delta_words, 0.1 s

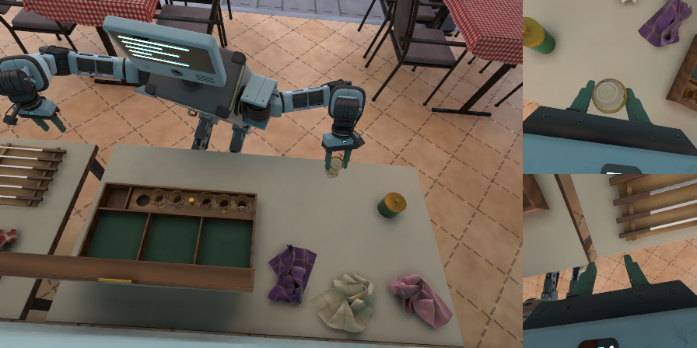R -701 819 641, 0 100 0, -100 0 5, 50. L 314 805 511, 7 91 -41, -99 0 -16, 53. Base. Camera 1022, 5 86 50, 100 -6 0

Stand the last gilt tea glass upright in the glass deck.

R right 0 L left 48 down 1 near 14 cw 5 close 3 B500500500
